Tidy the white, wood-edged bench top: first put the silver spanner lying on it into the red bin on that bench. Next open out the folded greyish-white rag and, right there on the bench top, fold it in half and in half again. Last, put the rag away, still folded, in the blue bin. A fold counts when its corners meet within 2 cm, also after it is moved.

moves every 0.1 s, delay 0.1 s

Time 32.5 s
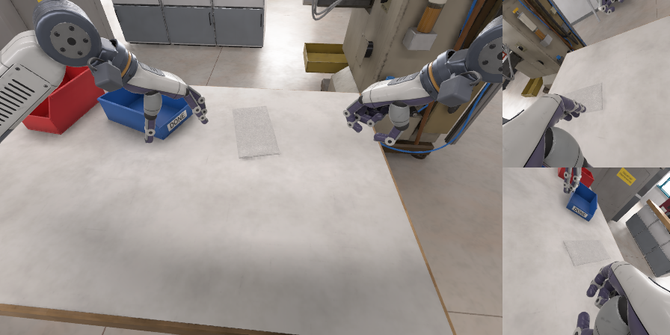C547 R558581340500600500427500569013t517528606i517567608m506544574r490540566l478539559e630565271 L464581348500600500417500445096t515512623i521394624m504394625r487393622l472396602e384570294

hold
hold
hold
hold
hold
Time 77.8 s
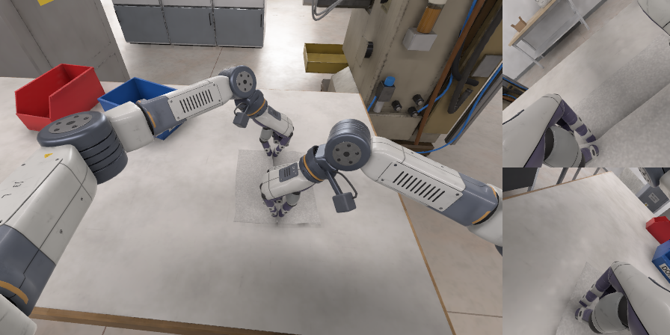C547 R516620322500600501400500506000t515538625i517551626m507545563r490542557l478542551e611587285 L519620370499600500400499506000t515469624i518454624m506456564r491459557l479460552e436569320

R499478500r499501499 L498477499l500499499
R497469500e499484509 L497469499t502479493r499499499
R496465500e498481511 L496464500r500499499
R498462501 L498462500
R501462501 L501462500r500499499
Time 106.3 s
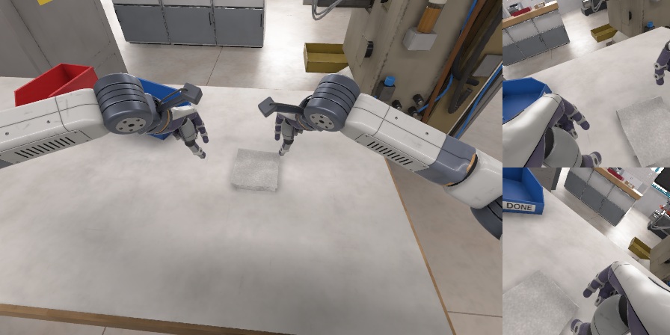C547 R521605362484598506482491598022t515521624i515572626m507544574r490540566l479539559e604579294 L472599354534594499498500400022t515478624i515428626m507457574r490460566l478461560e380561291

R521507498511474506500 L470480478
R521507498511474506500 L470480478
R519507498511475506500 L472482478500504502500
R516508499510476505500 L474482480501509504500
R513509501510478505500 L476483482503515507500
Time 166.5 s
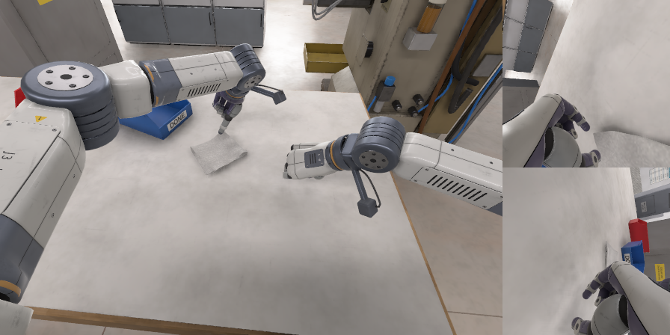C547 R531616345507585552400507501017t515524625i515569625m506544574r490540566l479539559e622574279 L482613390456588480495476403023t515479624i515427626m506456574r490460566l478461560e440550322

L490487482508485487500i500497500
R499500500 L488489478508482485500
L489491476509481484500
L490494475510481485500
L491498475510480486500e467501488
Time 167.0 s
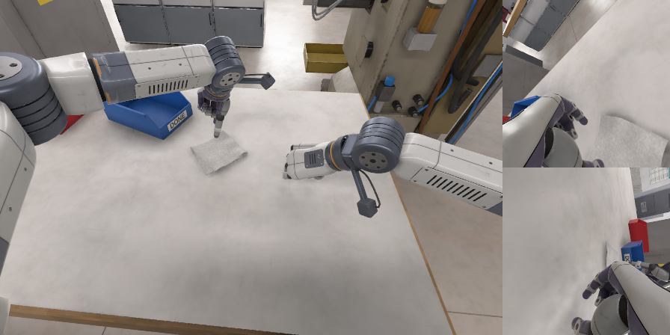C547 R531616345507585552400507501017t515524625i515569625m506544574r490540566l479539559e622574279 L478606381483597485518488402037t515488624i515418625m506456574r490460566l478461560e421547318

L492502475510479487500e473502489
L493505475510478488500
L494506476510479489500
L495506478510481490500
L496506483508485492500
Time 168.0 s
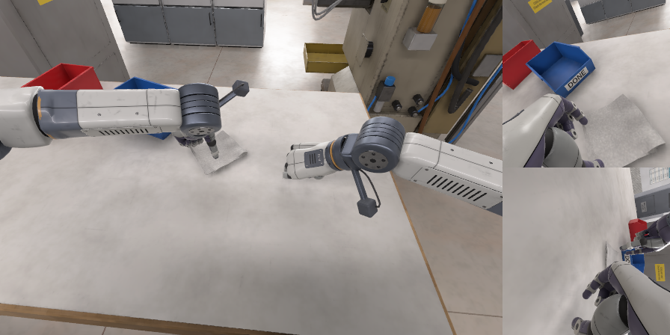C547 R531616345507585552400507501017t515524625i515569625m506544574r490540566l479539559e622574279 L474608364515598513564500423037t515488624i515418625m506456574r490460566l478461560e404552311

L500501500
L500504502499501501500
L499508504499502502500
L498514506498503503500
L498518507498503503500e503504502
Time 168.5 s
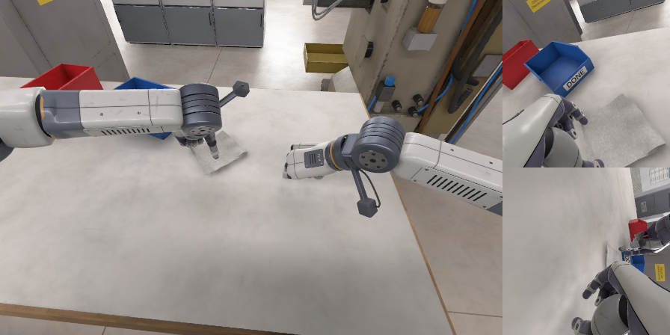C547 R531616345507585552400507501017t515524625i515569625m506544574r490540566l479539559e622574279 L473610364515598512563500422037t515488624i515418625m506456574r490460566l478461560e404552311

L498517506498503502500e504504502
L499513504e502503501
L500510502
L500507501
L500506500
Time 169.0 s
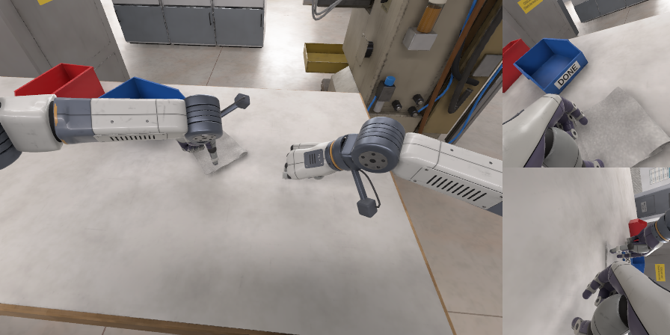C547 R531616345507585552400507501017t515524625i515569625m506544574r490540566l479539559e622574279 L473618367512599509560500420037t515488624i515418625m506456574r490460566l478461560e406555312

L500504499
L500502500
L500501500
hold
hold
L500501500t500501500
hold
L500502500
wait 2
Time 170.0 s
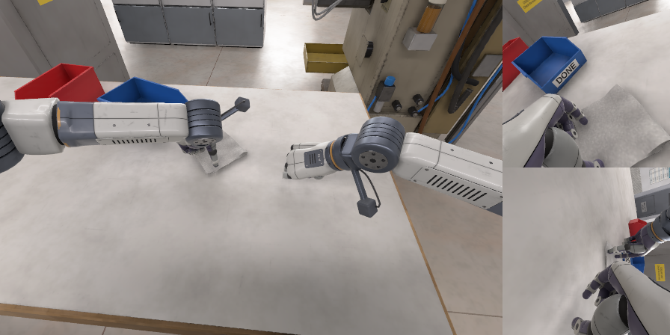C547 R531616345507585552400507501017t515524625i515569625m506544574r490540566l479539559e622574280 L473619367512599509560500420037t515488624i515418625m506456574r490460566l478461560e406556312

hold
L499501500500501500500
L498501501500503500500
L497501501500504500500
L496501501500504500500
L496501501500504500500
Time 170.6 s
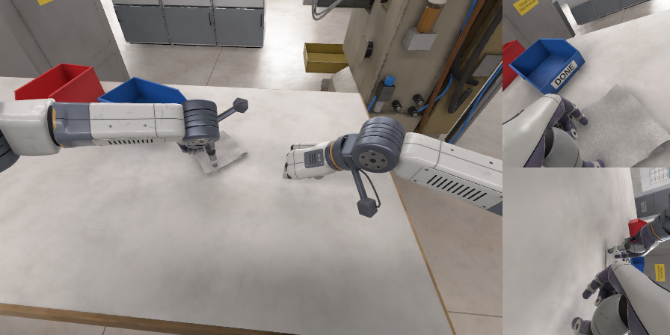C547 R531616345507585552400507501017t515524625i515569625m506544574r490540566l479539559e622574280 L472619367512599509557500418037t515489624i515418625m506456574r490460566l478461560e404556312

L495501501500504500500
L496501500500504500500t500500501
L496501500500504500500i499499500
L496501501500504501500
L497502501t499500500
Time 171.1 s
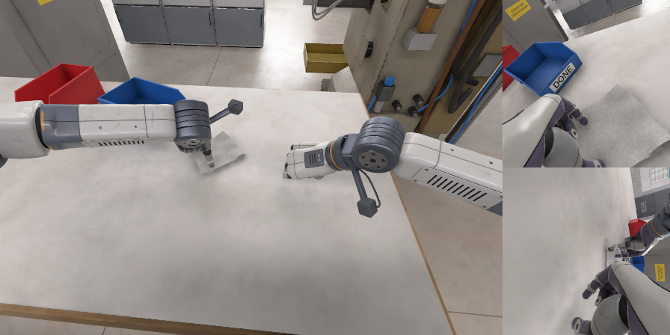C547 R531616345507585552400507501017t515524625i515569625m506544574r490540566l479539559e622574280 L470619367513599508551500414037t516489625i515418625m506456574r490460566l478461560e401555310

L498502501500502500500t499501500i500501500
Lt499496499i501506499m500500499r500500499l500500499
Lt499491499i501510499m500500497r500500497l501500497
Lt499489499i501511499
Lt500492499m500500497r500500497l501499497
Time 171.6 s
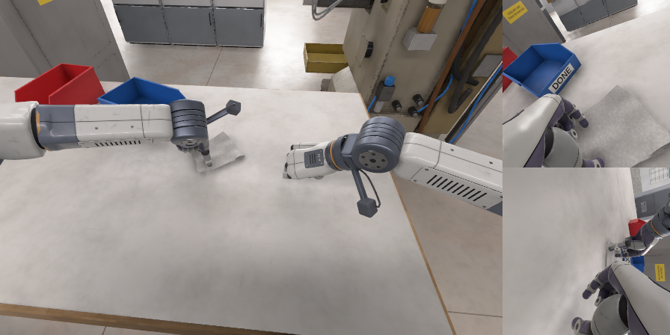C547 R531616345507585552400507501017t515524625i515569625m506544574r490540566l479539559e622574280 L469619368513599507548500412030t515485624i515425625m506456572r490460564l479461558e400555309

Li500504500m500500497r500500497l501500497
Lm500500497r500500497l500500498
Lt500499500r500499498l500499499
Lr499499500l500499500
Lm500500501l500500501
Li500500501m500500502r500500502l500500502
R501499500 L500501500m500500503r500500502
R504497501 L501501499500501500500r500500502l500500502
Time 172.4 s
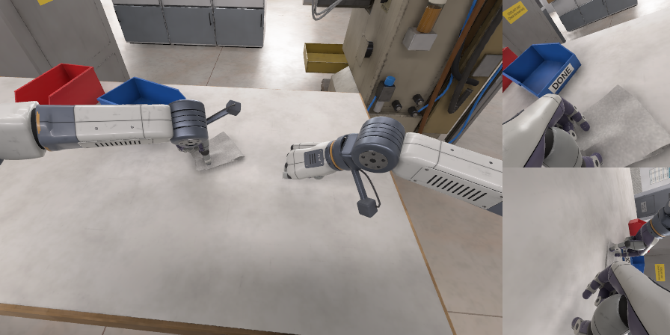C547 R531616345507585552400507501017t515524625i515569625m506544574r490540566l479539559e622574280 L469619368513599507548500412023t516481624i515430625m506456569r490460561l479460555e400555309

R509494502 L504501497500502500500m500500502r500500502
R515491504499501501500 L507501496500503500500i500501500m500500502
R518489504497504502500t500498500i499502501 L510502494499505500500l501501501
R519489504495508503500 L512502492499507500500
R517491505493513505500i500502500e506492494 L514501490500508500500
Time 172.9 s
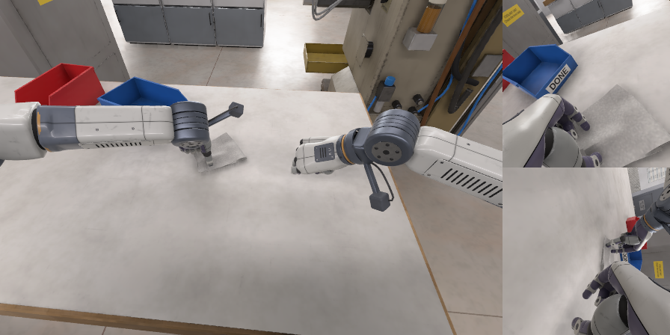C547 R537612346507586551400506504018t515524625i515570625m506544574r490540566l479539559e624571277 L472619366513599507545500410022t516480624i515429626m506456572r490460564l478460558e400556309

R515493505490518507500 L516501490500509500500
R513494505489521508500 L517502490500510500500r500500501e504497503
R513494505488522508500 L517502489500510500500m500500501
R513494505488522509500 L517501489499510500500
R514493505488522509500 L517501489499510500500
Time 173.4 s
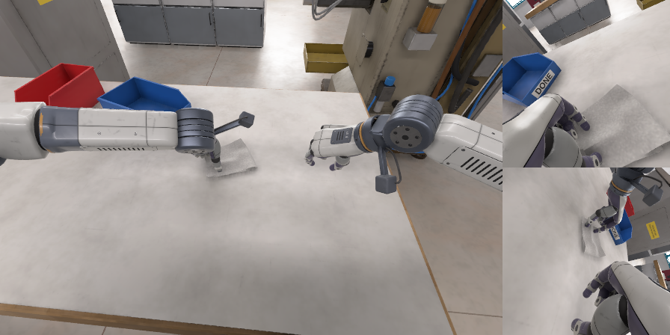C547 R545608347509594532406497535020t515522625i515572625m506544574r490540566l479539559e627569274 L479619361514599505530501405022t516480624i515429626m506457572r490460565l479461558e402555310

R514494505488521508500 L517502489500510500500
R514494505489521508500 L517502489500510500500
R514495505489522508500 L517501489499510500500
R514495505488522508500 L517501489499510499500
R513495505489520508500 L516502490500509499500
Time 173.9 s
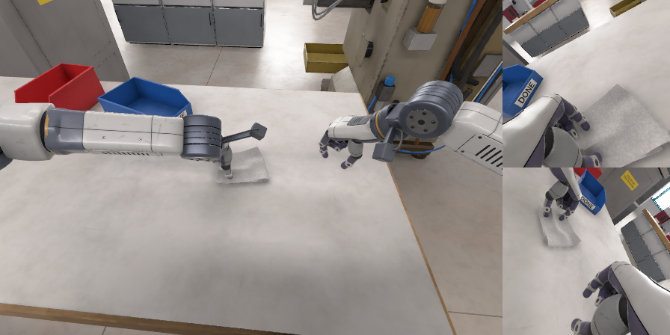C547 R552605349502600509428495569020t515522625i515572625m506544574r490540566l479539559e628568272 L488619355514599502513500401022t516480624i515429626m506457573r490460565l479461558e404555311

R512496504491517507500e502494498 L513501491500508500500
R509497502493513505500 L510499493500506500500
R505498502496508503500 L506495496
R501499501498503501500 L502490499500502500500e499491499
R497500501500501500500 L498484501500503500500t499501501i499496500m500500501r500500501l500500501
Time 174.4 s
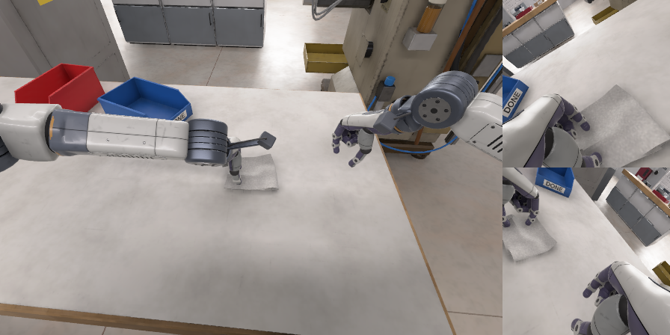C547 R557603350491600495450500587020t515522625i515572625m506544574r490540566l479539559e629566271 L494619351515599500501500400022t516480624i515430626m506457573r490460565l479461558e405555312

R492499501500502499500 L494482502501507501500t499498501i499499500
R484499502500504498500 L487485503501512502500l500500501
R477499504500506497500 L480488505502517503500t500498500i500501500
R471499505500507496500 L475490506503522504500
R468498506500507496500 L473491507504525504500e470491477
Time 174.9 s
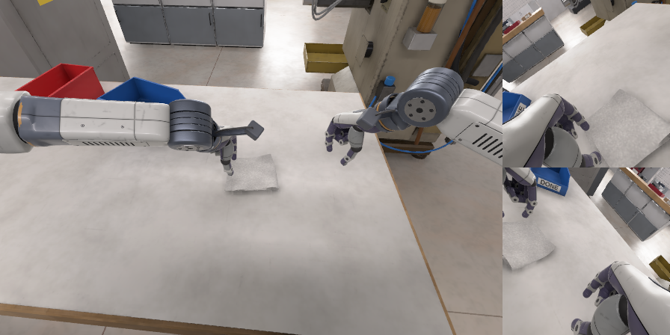C547 R551603351493600495455501589020t515522625i515572625m506544574r490540566l479539559e626566276 L489611352512599500484502401021t515478625i515429626m506457574r490460566l479461559e398550308

R467498506500508496500 L472492507504526505500
R467499506500508496500 L472493507504525504500
R466500506499508496500 L473496507503525504500
R463501506499508497500 L474498508503526502500
R458504506499507498500e463498528 L476501509503527500500
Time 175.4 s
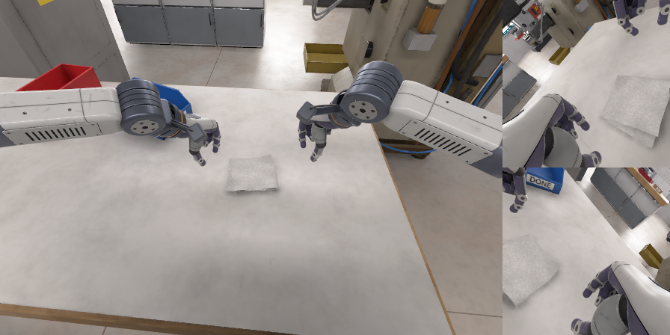C547 R534603354500600495468505595020t515522625i515572625m506544574r490540566l479539559e613566291 L474608356505600503442505419021t515478625i515429626m506457574r490460566l479461559e385547297

R454506506499507498500e460498527 L476504510503526498500
R453506506498507499500e457499525 L477506510502526497500
R453507506498507500500 L477507510502526497500
R454506506498506500500 L479507510502525497500
R460506504499506500500 L482506509502522497500
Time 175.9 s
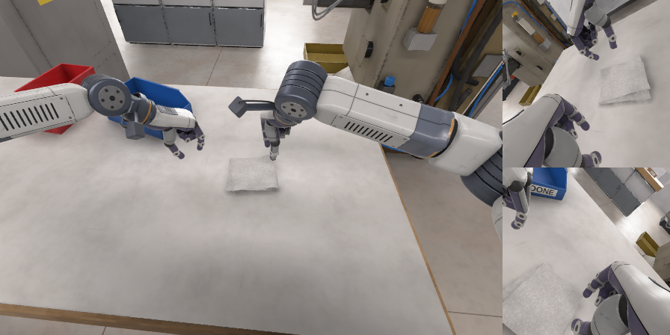C547 R511605357501600492481509598020t515522625i515572625m506544574r490540566l479539559e591565304 L462609361509600504412510454021t515478625i515429626m506457574r490460566l479461559e380552291

R471504503499504499500 L487504506502517497500
R482503502500503500500 L493502503501511498500
L498501501
hold
R501500500 L500500500
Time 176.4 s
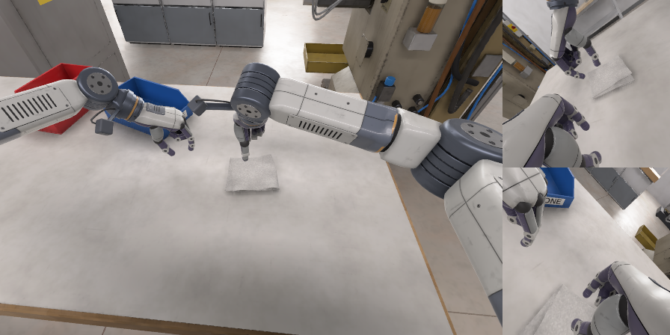C547 R497607359501599490488510599020t515522625i515572625m506544574r490540566l479539559e578566309 L456611364515599503404515478021t515478625i515429626m506457574r490460566l479461559e381558293

hold
R500500500500498500500t501497500i500502500
R500501501500494500500
R501502502500488501500t500498500
R501503502501481501500
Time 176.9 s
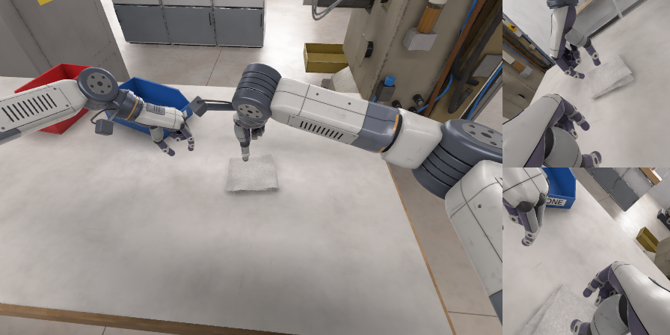C547 R497607359501600490485510598023t515520625i515573625m506544574r490540566l479539559e578566309 L456611364514599503404515478021t515478625i515429626m506457574r490460566l479461559e381558293

R502503503501475501500e514501496
R502504504501472502500
R502504504502470502500
R502505504502470502500
R501504504502470502500
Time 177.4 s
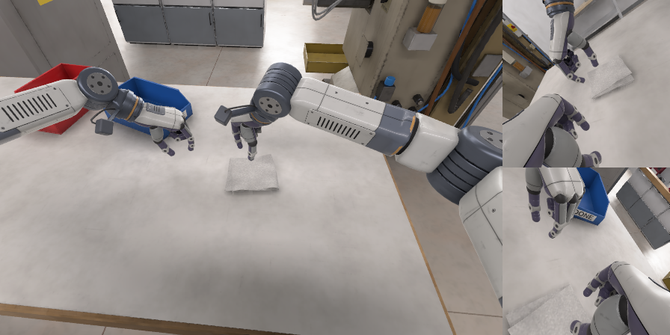C547 R498609361503600493444507583024t515520625i515574625m506544574r490540566l479539559e584568307 L456611364514599503404515478021t515478625i515429626m506457574r490460566l479461559e381558293

R502504504501470502500
R502505503501470502500
R502505504502470502500
R501505504502470502500
R502505504502470502500
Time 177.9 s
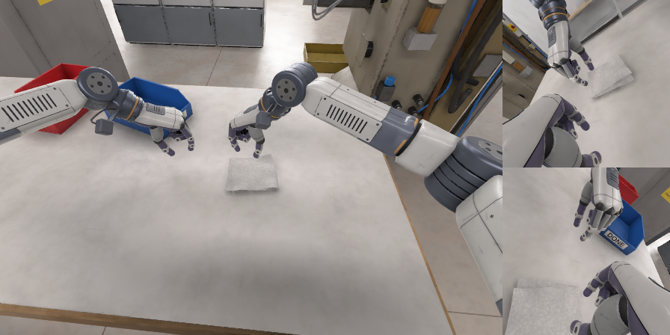C547 R499612363502600497409503541024t515520625i515574625m506544574r490540566l479539559e584572306 L456611364514599503404515478021t515478625i515429626m506457574r490460566l479461559e381558293

R501507503502473502500
R501510502501479501500
R501512501501486500500
R501513501e495502501
R501512501500498500500
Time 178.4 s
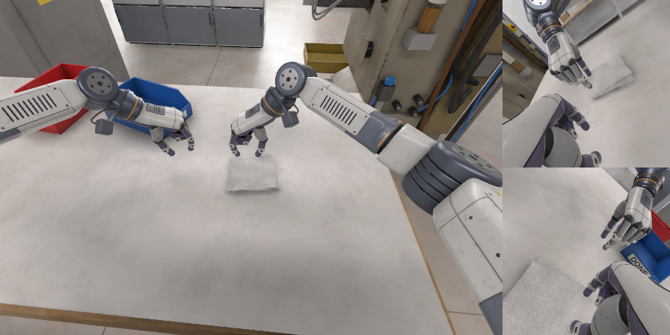C547 R499616364500600500400500501024t515520625i515574625m506544574r490540566l479539559e577576307 L456611364514599503404515478021t515478625i515429626m506457574r490460566l479461559e381558293

R501508500
R500505500
R500502500
hold
hold
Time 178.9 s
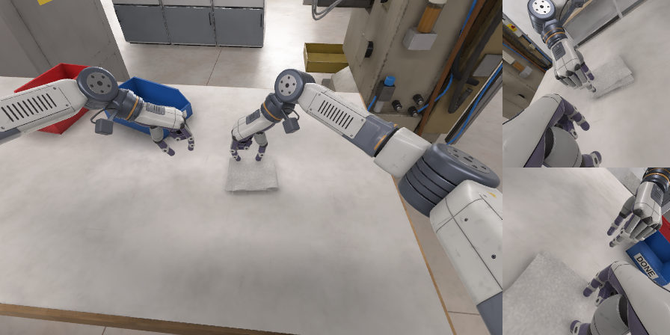C547 R500619365500600500400500499024t515520625i515573625m506544574r490540566l479539559e576577307 L456611364514599503404515478021t515478625i515429626m506457574r490460566l479461559e381558293

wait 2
R500501500i499501500
R500502500
hold
Rt500502500i500500501
R501502500t501510498i501492499m500500499r500500499l500500499
R502502500t501518496i502484496m500500497r500500497l500500497
R503501501t502523494i503478494
R504501501i502483495m500500497r500500497l501500497
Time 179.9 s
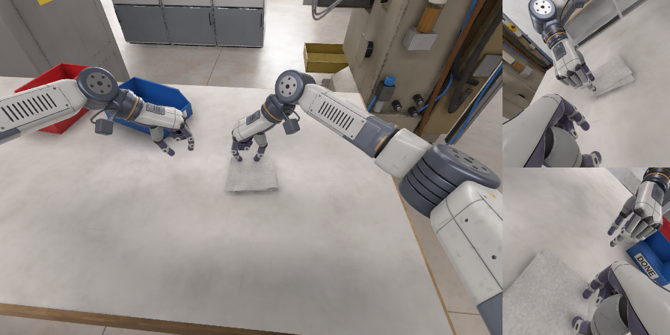C547 R500620365500600500400500499012t515528623i516567624m506544573r490540565l479539558e577577307 L456611364514599503404515478021t515478625i515429626m506457574r490460566l479461559e381558293

R503500500t501511497i501490497m500500497r500500497l501501498
R503500500t501509498i501492498m500500497l501501498
R503501500t501510497i501491497m500500497r500500497l500500498
R503501500t501511497i502490497m500500497l500500498
R503501500t501512496i502489496m500500497r500501497l500500498
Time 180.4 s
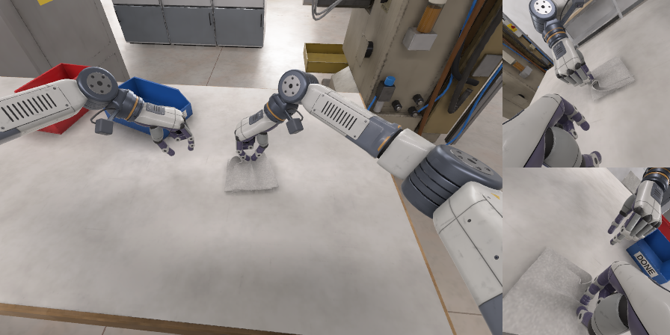C547 R502620365500600500400500499000t516540621i517555622m507544568r490540560l479540554e578577307 L456611364514599503404515478021t515478625i515429626m506457574r490460566l479461559e381558293

R503501500m500500497l500501498
R503502501t501513496i501488496m500500497r500501498
R503502501m500501498r500501498l500501499
R503502501i502487495l500501499
R503502500t502514495i503486495m500501499r500501499
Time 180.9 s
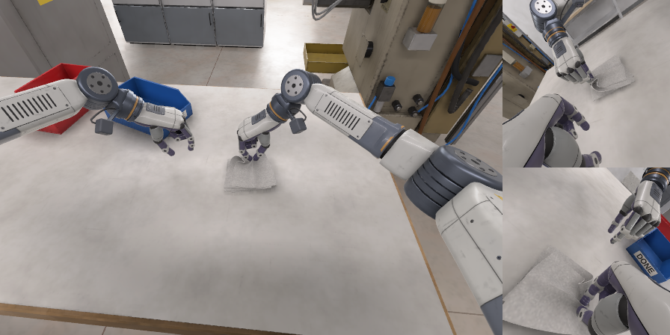C547 R503619365500600500400500499000t516540622i516555623m507544563r490541557l478541552e579577306 L456611364514599503404515478021t515478625i515429626m506457574r490460566l479461559e381558293

Rt502514494r499502499
Ri502485494
Rt501515494i501485494
hold
hold
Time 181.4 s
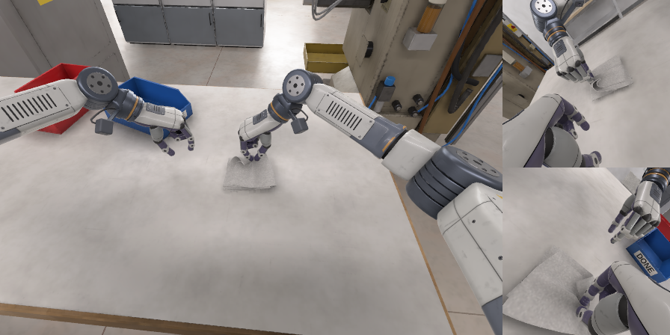C547 R504619365500600500400500499000t516540623i517554624m507545562r489543556l478542551e580577306 L456611364514599503404515478021t515478625i515429626m506457574r490460566l479461559e381558293

Rt502516494
hold
R501500501i503485494
R502497501
R504492501t501517493 L501500501
R505487501 L502500500
R508483500i501484493 L505500500
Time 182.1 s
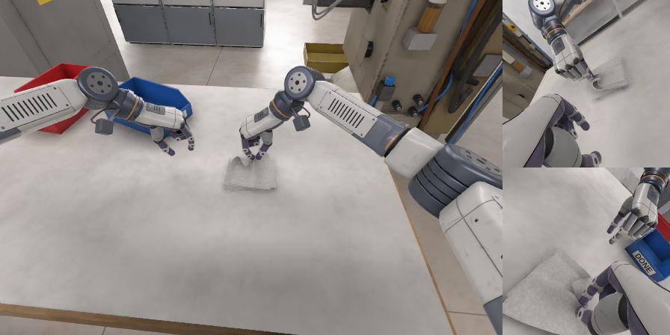C547 R505617365500600500400500499000t517540623i518554624m507545562r489543556l478542551e580576306 L456611364514599503404515478021t515478625i515429626m506457574r490460566l479461559e381558293

R511482499 L508500500t500499500e502496502
R516483500500501502500 L513500500
R520486501500501503500 L518499500
R524491500500501506500 L524500500500501500500
R525494500501502508500 L528500501500502501500
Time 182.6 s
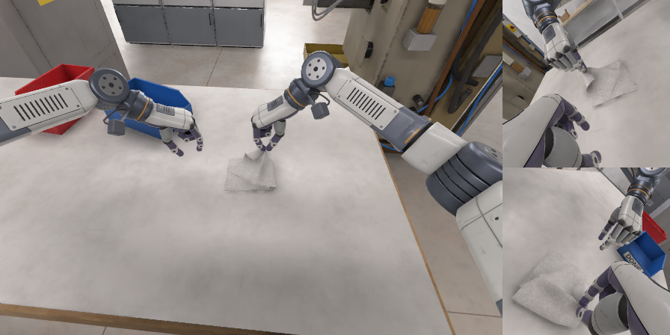C547 R512609365497600500400497500000t516540623i516554624m507545562r489543556l478542551e586574305 L463611364514599503404515478020t515477625i515429626m506457574r490460566l479461559e383558295

R526498500501502508500 L531500501500505503500
R524501499500502508500e521509488 L530499501500509506500e524493521
R522504500500502508500e519509488 L529499501500512508500e528491524
R519506500500501507500e515509489 L528499501500514508500e531492523
R515505500500500505500e510506492 L521500501500512507500
